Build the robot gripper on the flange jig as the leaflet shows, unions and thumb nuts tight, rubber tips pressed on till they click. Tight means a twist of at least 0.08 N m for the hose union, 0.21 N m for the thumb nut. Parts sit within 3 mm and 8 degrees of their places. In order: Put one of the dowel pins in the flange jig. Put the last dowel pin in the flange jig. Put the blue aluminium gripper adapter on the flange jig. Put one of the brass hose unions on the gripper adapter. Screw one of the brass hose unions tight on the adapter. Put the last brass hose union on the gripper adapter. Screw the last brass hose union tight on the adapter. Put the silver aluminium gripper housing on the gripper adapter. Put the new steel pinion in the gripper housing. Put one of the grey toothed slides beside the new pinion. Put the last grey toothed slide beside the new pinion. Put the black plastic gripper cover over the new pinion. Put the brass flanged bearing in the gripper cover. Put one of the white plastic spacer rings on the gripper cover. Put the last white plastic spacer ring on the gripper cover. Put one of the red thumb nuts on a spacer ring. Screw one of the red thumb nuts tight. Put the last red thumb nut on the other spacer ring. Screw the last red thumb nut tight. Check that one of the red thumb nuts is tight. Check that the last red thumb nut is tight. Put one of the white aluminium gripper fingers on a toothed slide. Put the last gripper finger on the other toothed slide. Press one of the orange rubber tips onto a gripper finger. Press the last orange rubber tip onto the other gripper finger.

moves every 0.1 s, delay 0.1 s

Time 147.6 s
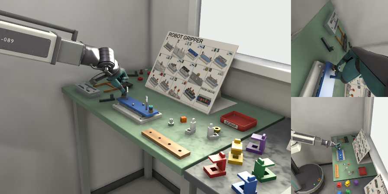C522 R479617550548587513474500597000t512535621i516560622m507532570r492528564l483531556e445564507

Ri500495499
hold
Ri501494499
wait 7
Ri500494498
hold
Rt500501499
hold
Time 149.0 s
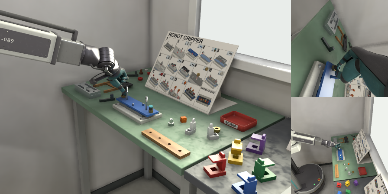C522 R479617551548587513474500597000t512535621i516560622m507532570r492528564l483531556e445564507

Rt504506498i500501500m499504516r499503513l499502514
R499499499t505514496i501494499m499503513r499502510l500501511
Rt505521492i502485496m500501505r500501502l501501504
Ri503482494m500499496r500499496l501500496
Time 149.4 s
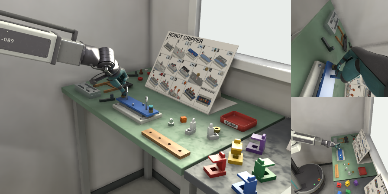C522 R479617550548587513474500597000t513538621i516561622m507534581r491530574l483531566e444564507

R499499501500504500500t504521492i504479493l501500496
R499499501500511500500t504519493i503482494m500499496r500499496l501500496
R498500501499518500500t504521492i503480493m500499496r500499496l501500496
R498501502499525500500t504521491i502479493m500499496r500499496
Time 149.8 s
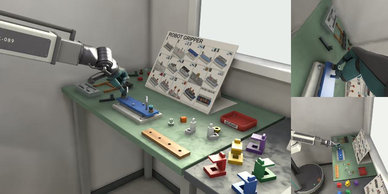C522 R479617550549587505489500599000t512539622i518561622m507533577r492529569l483531560e441564509

R498501502500530500500m500499496r500500496l500500498
R498501503500531500500i501478492m500499496r500500496
R499501504499530500500t505516493i501484495m500499496
R499500504499529499500t505512496i502489497m500500496r500500497l501500500
